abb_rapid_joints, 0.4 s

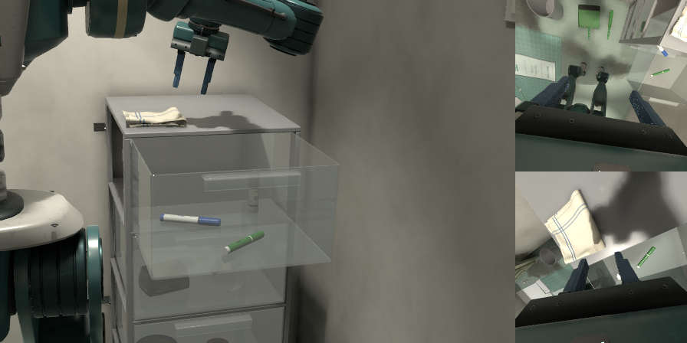R joints 44 68 -37 93 -99 87 33, 480 -417 310, 19 16 -97, -28 -94 -21, 49. L joints 116 5 -93 96 -64 87 -90, 347 -65 467, 0 0 -100, 0 -100 0, 110. Torso joints 435. Camera -919 -105 564, 91 -30 -29, -31 -95 4
T_ROB_R: MoveAbsJ [44.2,68.2,-36.8,92.7,-99.3,86.5,33.3], vmax, fine, tool0;
T_ROB_R: g_MoveTo 48.6;
T_ROB_L: MoveAbsJ [116.5,4.8,-92.8,96.2,-63.9,86.9,-89.9], vmax, fine, tool0;
T_ROB_L: g_MoveTo 110.0;
Set_torso [434.7];

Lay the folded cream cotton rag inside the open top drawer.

T_ROB_R: MoveAbsJ [62.8,47.8,-46.5,64.8,-111.4,99.4,12.7], vmax, fine, tool0;
T_ROB_L: MoveAbsJ [116.5,4.8,-92.7,96.2,-63.8,86.9,-89.9], vmax, fine, tool0;
